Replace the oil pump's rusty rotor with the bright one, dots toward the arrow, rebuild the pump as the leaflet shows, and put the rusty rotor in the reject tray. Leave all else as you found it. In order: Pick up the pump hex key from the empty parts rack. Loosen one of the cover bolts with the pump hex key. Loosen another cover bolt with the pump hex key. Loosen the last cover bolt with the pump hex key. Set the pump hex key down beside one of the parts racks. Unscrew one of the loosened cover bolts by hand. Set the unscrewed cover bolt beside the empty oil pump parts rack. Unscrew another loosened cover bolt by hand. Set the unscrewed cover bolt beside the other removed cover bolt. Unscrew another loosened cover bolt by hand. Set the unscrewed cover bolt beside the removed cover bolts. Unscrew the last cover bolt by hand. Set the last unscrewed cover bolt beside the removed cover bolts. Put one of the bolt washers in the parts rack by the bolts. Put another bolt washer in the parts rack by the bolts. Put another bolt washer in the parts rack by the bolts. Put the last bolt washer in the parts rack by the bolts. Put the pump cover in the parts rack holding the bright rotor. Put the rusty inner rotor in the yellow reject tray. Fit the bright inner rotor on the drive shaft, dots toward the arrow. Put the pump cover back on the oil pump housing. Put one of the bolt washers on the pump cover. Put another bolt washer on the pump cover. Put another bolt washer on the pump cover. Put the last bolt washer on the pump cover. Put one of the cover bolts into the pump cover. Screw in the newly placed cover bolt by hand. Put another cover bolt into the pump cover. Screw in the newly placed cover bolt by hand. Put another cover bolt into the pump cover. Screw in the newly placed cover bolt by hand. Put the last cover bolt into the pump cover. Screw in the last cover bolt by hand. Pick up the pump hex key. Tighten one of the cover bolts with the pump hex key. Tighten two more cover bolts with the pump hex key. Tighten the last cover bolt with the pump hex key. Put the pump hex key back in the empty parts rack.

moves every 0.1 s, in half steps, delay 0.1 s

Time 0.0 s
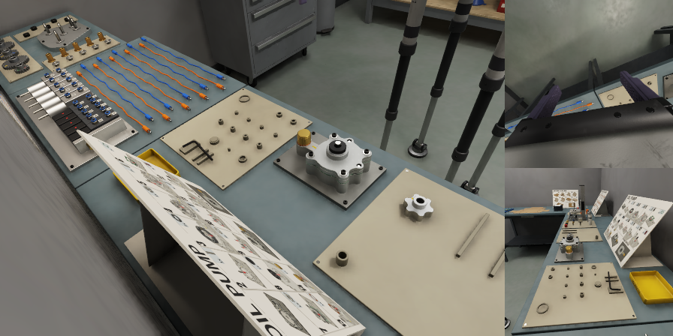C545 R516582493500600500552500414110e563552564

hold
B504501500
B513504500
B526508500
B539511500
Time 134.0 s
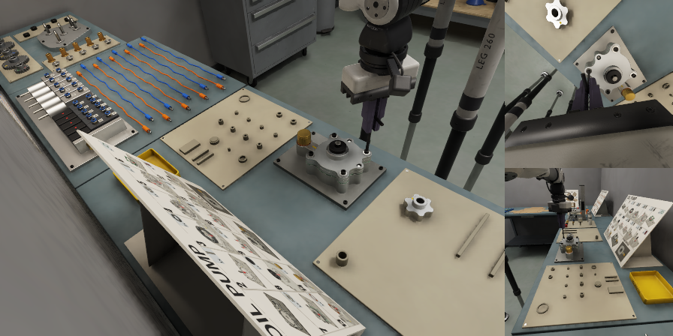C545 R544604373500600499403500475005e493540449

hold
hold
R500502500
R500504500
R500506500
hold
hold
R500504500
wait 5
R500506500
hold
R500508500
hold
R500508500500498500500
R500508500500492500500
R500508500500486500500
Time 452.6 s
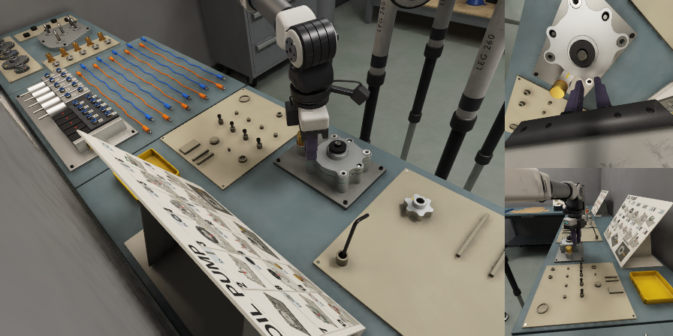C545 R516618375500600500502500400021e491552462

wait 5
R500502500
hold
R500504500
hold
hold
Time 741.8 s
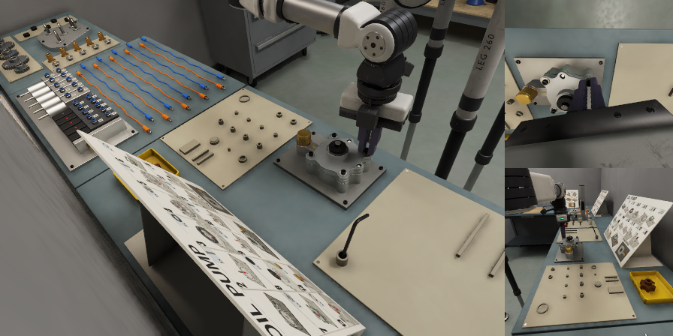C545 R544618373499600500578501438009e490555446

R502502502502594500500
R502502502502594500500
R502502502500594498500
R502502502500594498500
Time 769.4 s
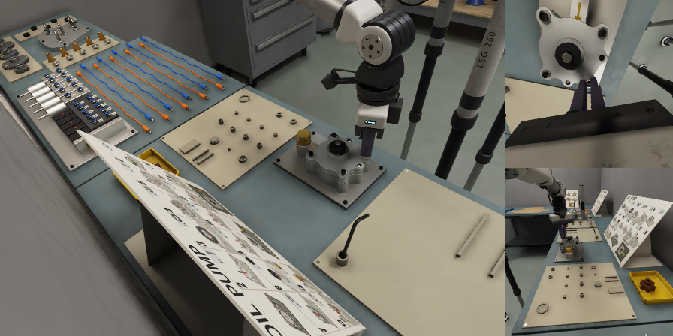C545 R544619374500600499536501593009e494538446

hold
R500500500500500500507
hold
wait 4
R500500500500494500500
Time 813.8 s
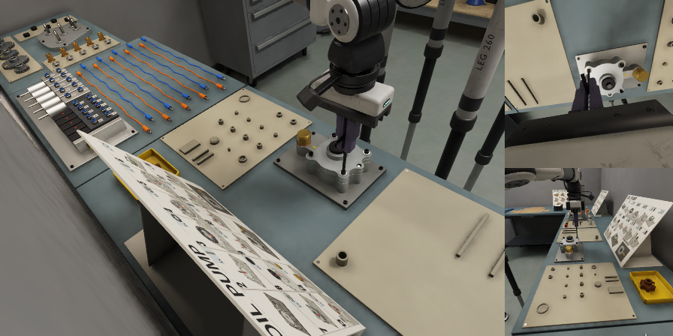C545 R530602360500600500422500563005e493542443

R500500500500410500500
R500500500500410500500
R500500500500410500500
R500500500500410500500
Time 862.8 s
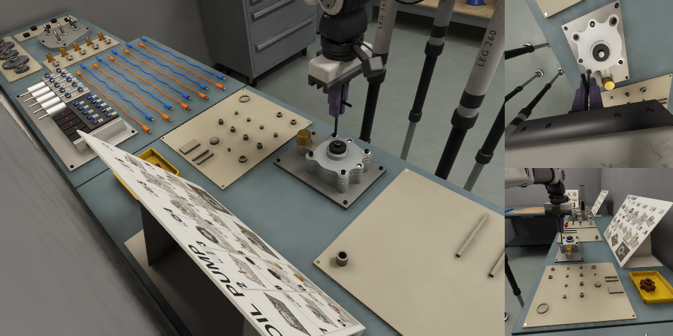C545 R530603387501600503418502442005e492548468

R500504500500514500500
hold
R500502500
hold
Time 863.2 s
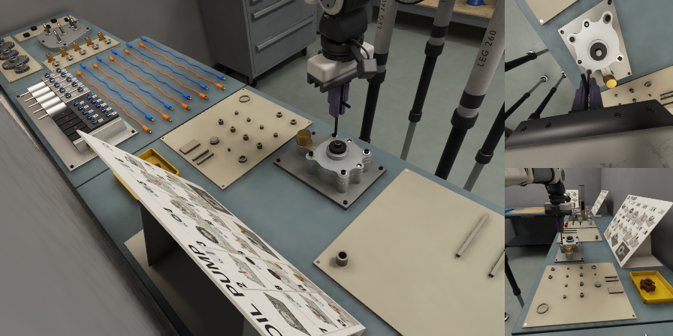C545 R530603387501600503413502450005e493547468

R500500500
hold
R500498502
R498498502
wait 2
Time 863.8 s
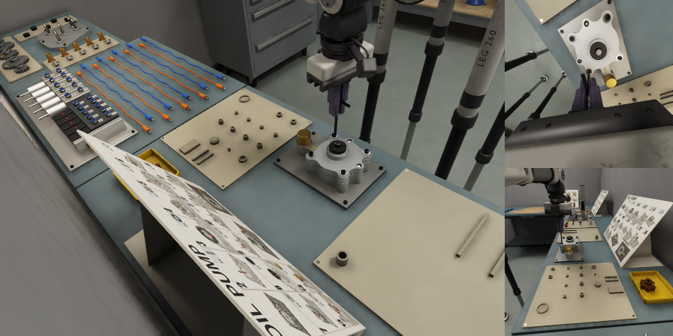C545 R530603387501600503413502450005e493547468

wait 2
R500502500
R500504500
R500504500
R500504498
R500504498500496500500
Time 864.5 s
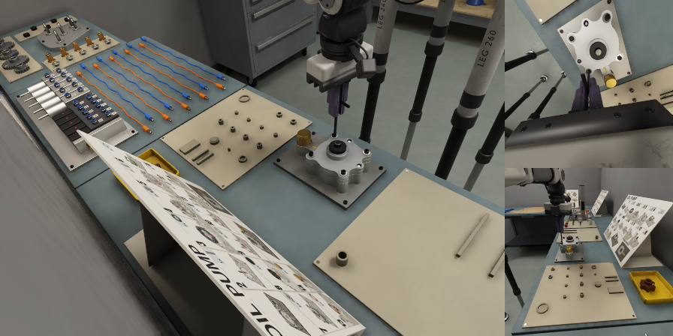C545 R530603387501600503413502450005e493547468

R500506498500490500500
R500504500500484500500
R500504500500480500500
R500504500500480500500
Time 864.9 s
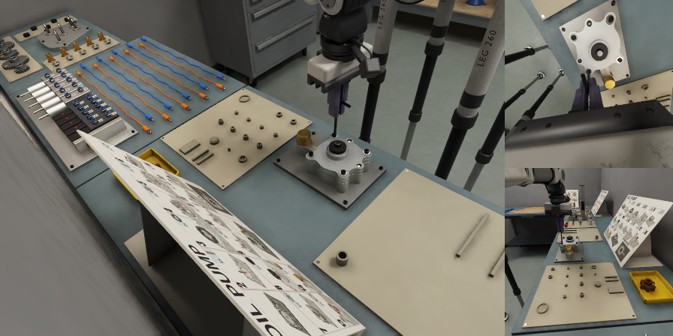C545 R530603387500600503418502443005e493547468

R500504500500482500500
R500504502500482500500
R500504502500480500500
R500504500500480500500
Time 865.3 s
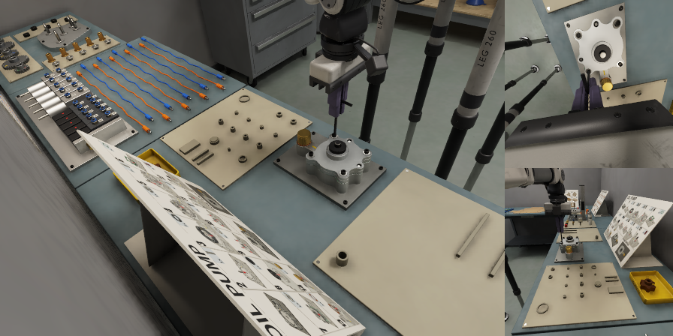C545 R530603387500600503426502432005e492548468

R500506498502482500500
R500504498502482500500
R498504500500482498500
R498504502498486498500
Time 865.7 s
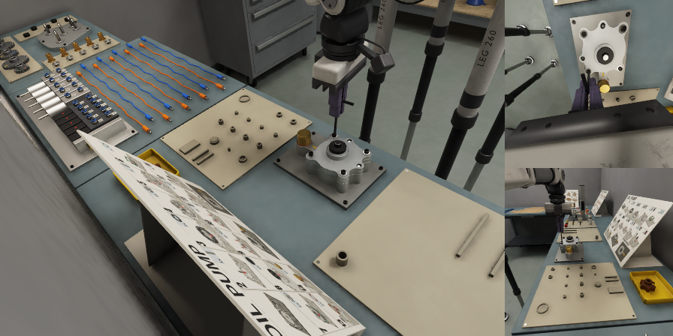C545 R530603387500600503437502423005e492549467

R500504500500492500500
R500502500
hold
R500500500
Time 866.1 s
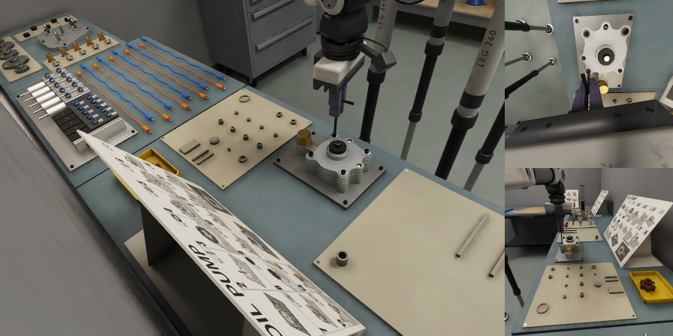C545 R530603387500600503441502420005e492550467

R500500502
hold
R498500502
R498500500
hold
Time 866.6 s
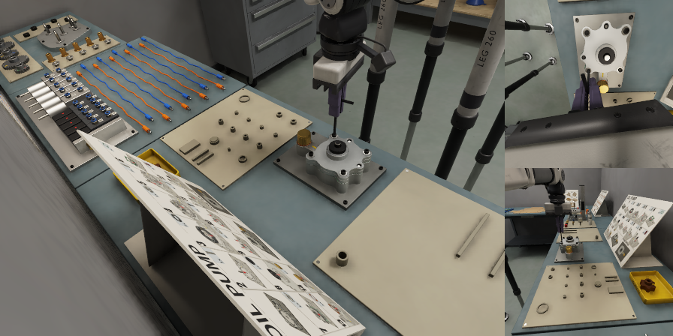C545 R530603387500600503441502420005e492550468

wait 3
R500502500
R500504500
R500506500
R500506500500504500500
R500504500500512500500
R500504500500518500500
R500504500500518500500
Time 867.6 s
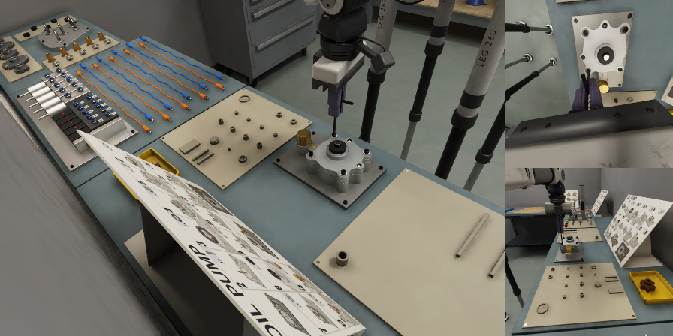C545 R530603387500600503437502422005e492549468

R500506500500518500500
R500504500500518500500
R500502500498520500500
R500502500498520500500
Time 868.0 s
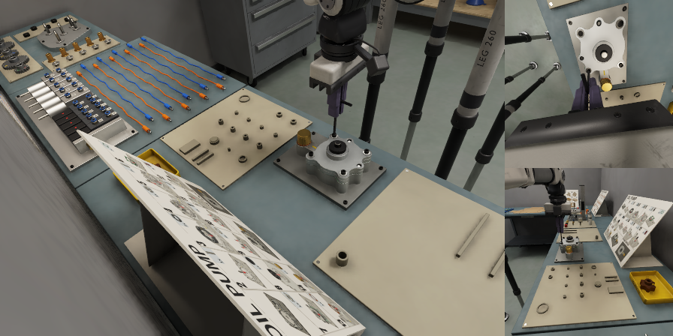C545 R530603388500600504427503431005e492548468

R500504498500518500500
R500502498500518500500
R500502500498518500500
R500502500498518500500
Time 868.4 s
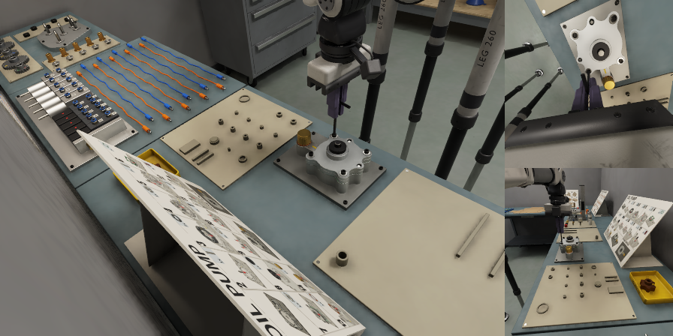C545 R530604387501600504418503442005e493547468

R500502498500514500500
R500500500500508500500
R500496500
R500494500
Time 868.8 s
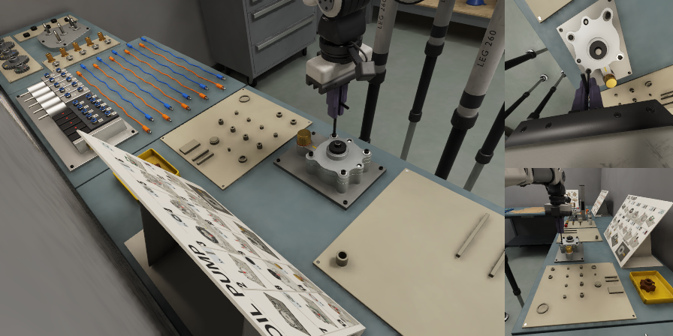C545 R530604388501600503413502450005e493546469

hold
R502498502
R502502502
hold
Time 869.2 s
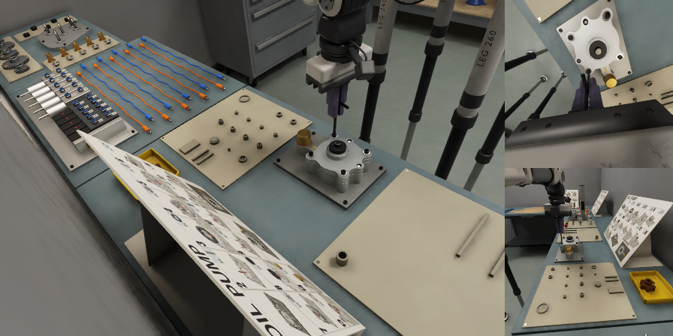C545 R530604388500600502413502451005e493547469

hold
hold
R500500500
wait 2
R500500500
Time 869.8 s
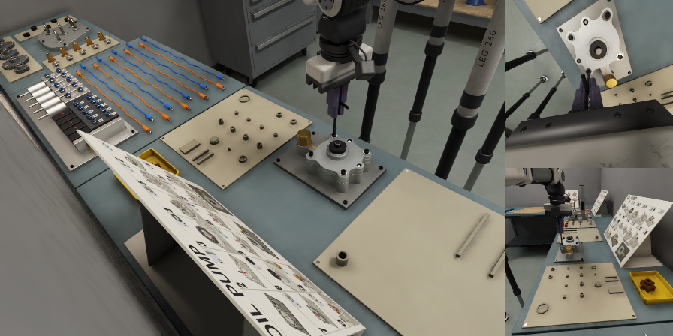C545 R530604388501600503413502451005e493547469

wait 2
R500500500500496500500
R500500500500488500500
R500500500500484500500
R500500500500482500500
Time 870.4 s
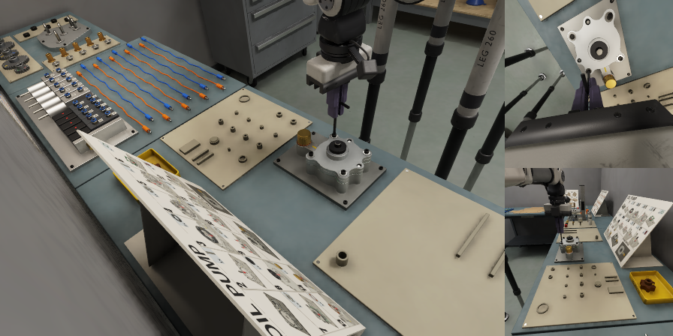C545 R530604388501600503416502446005e493547469

R500500500500482500500
R500500500500482500500
R498500500500482500500
R498500500500482500500
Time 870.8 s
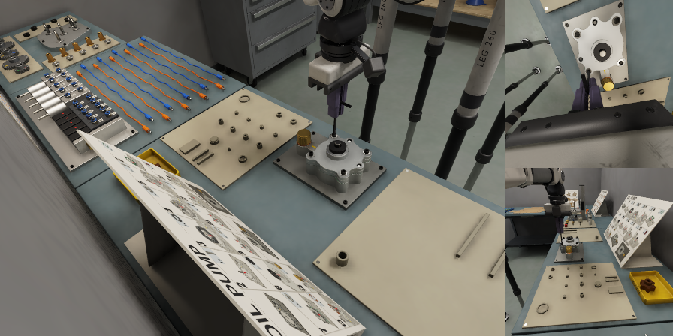C545 R530604388500600503424502435005e493548469

R498500500500482500500
R500500500500480500500
R500500500500480500500
R500500500500482502500
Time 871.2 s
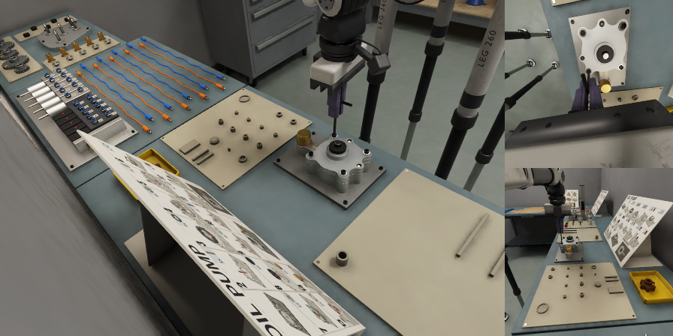C545 R530604388500600503434502425005e492549469

R500498500500486502500
R500496500
R500492500
R500490500
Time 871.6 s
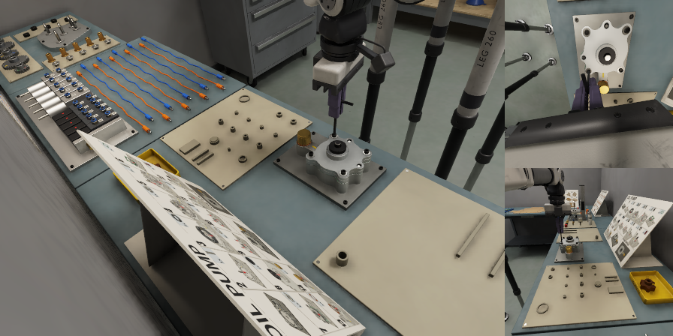C545 R530604388500600503440502420005e492549469

R502494500
R502502500
R502504500
R504504502
hold
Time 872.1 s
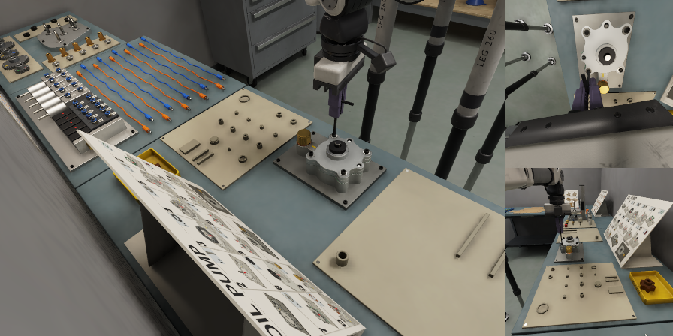C545 R530604388499600502440501420005e492549468

R502500502
hold
hold
hold
R502502500502500498500
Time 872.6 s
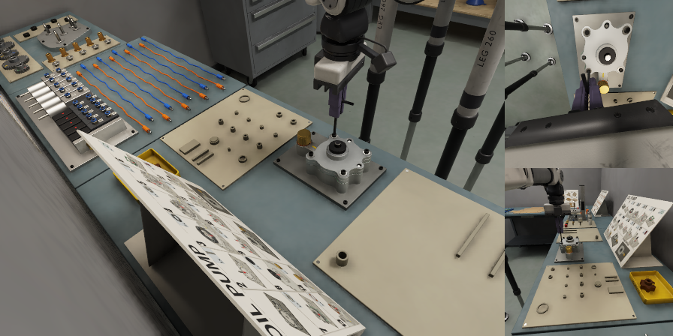C545 R530604388499600502440501420005e492549468

R502504502
R504506502
R502506502500504498500
R500504500502510498500
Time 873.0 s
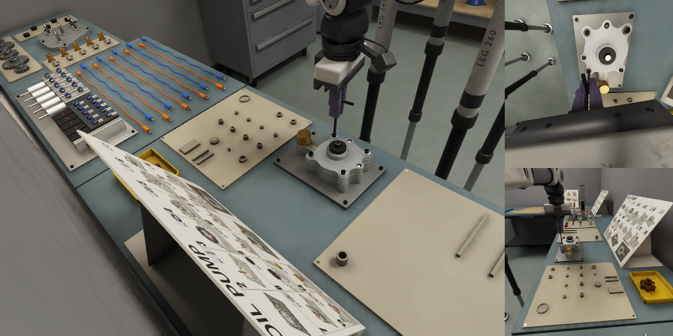C545 R530604388499600502440501420005e492549468

R500504500502516498500
R500504500500518498500
R498502500500518498500
R500500500500520500500
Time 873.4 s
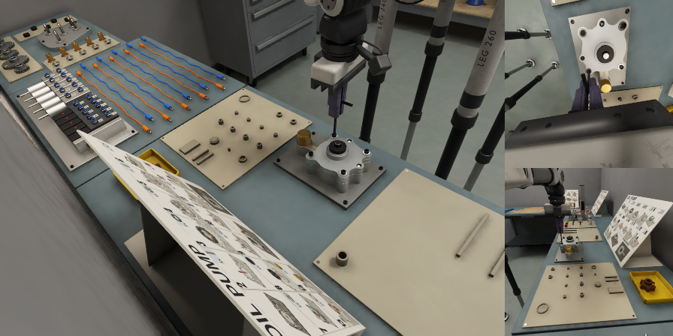C545 R530604388500600503431502427005e492549469

R500500500500520500500
R500498500500518500500
R500498500500518500500
R500500500500520500500
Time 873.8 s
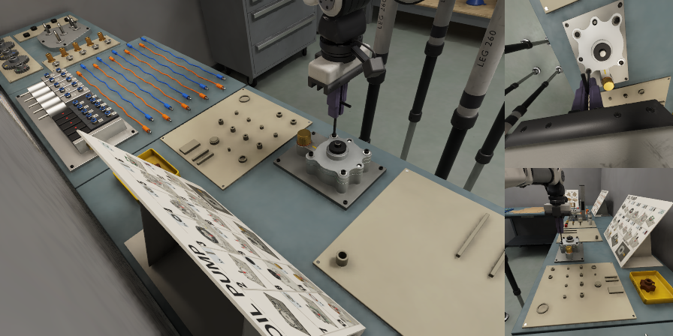C545 R530604388500600503422502438005e493547469

R500500500500520500500
R500500500500518500500
R500498500500514500500
R500496500
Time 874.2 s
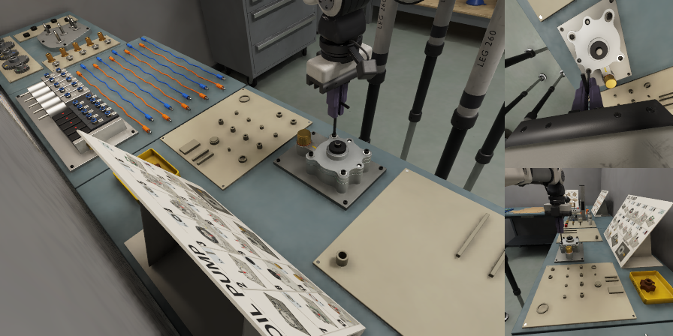C545 R530604388501600502414502449005e493546469

R500494500
R500490500
R502494500
R504502500
R506504500
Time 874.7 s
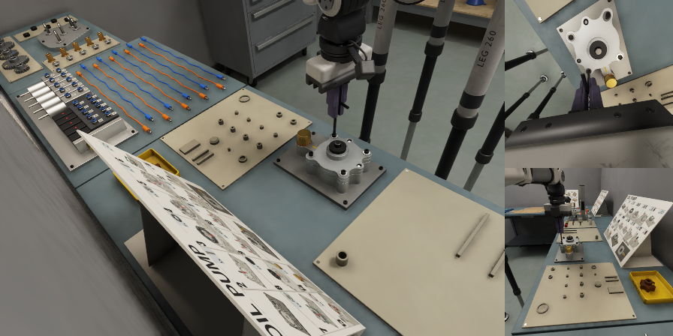C545 R530604388501600503413502450005e493546469

R506504500
R504504502
R500502502
R498500502
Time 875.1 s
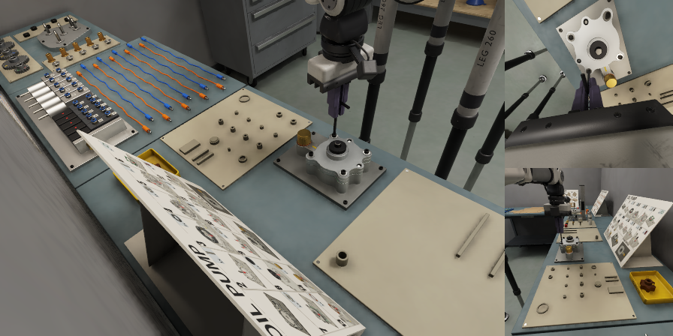C545 R530604388499600502413501450005e493545469

hold
hold
hold
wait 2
R500500500502496500500
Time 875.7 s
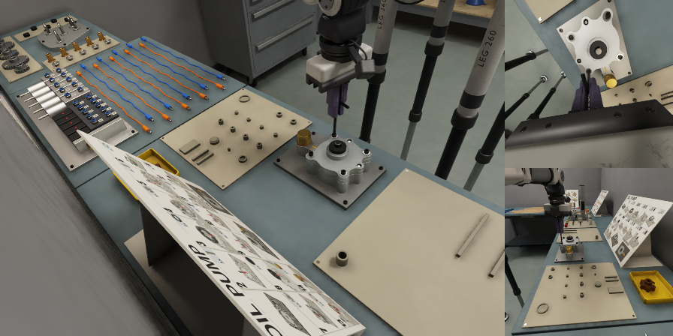C545 R530604388501600502413502450005e493546470

R500500500502490500500
R500500500502484500500
R500500502500482500500
R500500500500482500500
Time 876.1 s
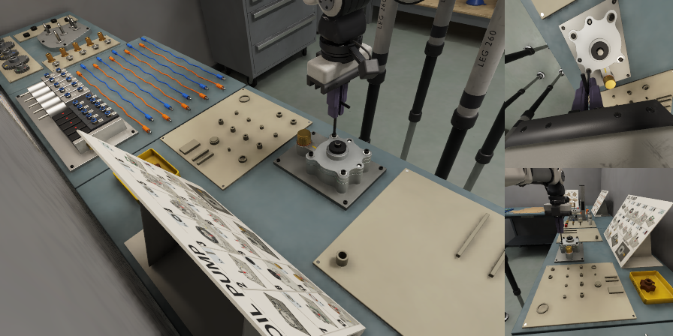C545 R530604388500600503418502443005e493546469

R500500500500482500500
R500500498502482500500
R500500498502482500500
R500500500500482500500
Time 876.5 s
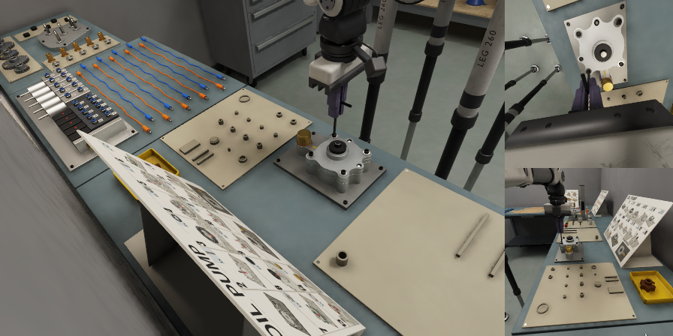C545 R530604388500600503426502432005e493547469

R500500502498480500500
R498500500500480500500
R498500498502482500500
R498500500500486500500
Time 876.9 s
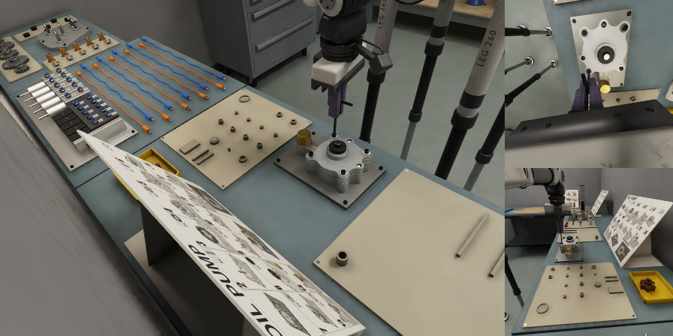C545 R530604388500600503437503422005e493548469

R500496500
R500494500
R500492500
R500494500
R502502500
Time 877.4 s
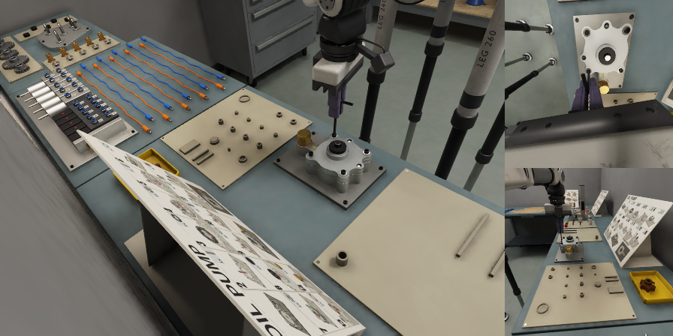C545 R530604388500600503440502420005e492549469

R504504500
R506504498
R504502498
R502500500
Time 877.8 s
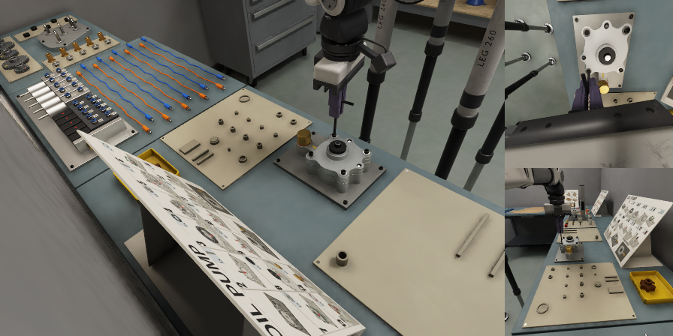C545 R530604388499600503440502420005e492548468

R502498500
R502498500
hold
R504502498
R504504498
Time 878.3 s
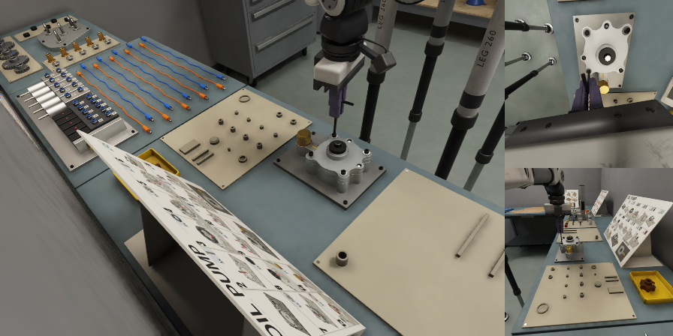C545 R530604388499600503440502420005e492548468

R504506498
R502506500500504498500
R500506500500510498500
R500506500500516498500
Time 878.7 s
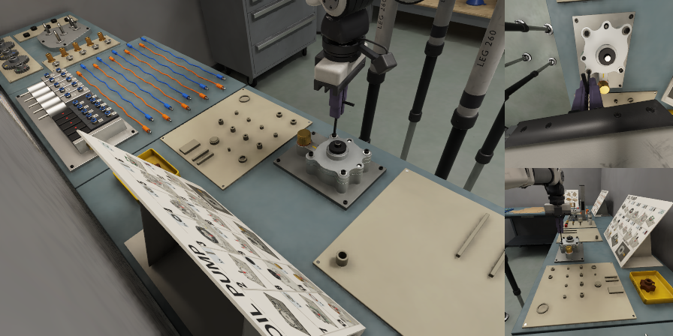C545 R530604387499600503439502421005e492548468

R500504500500518498500
R500502502500520500500
R500500502500520500500
R500500502500518500500
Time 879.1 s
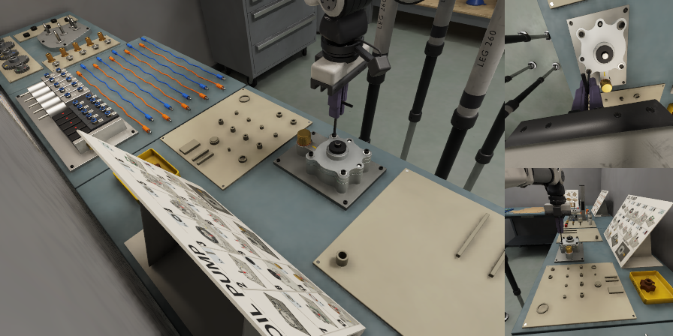C545 R530604387500600503428502430005e493547468

R500500502500518498500
R500498500502520500500
R500498500502520500500
R500500500502518500500
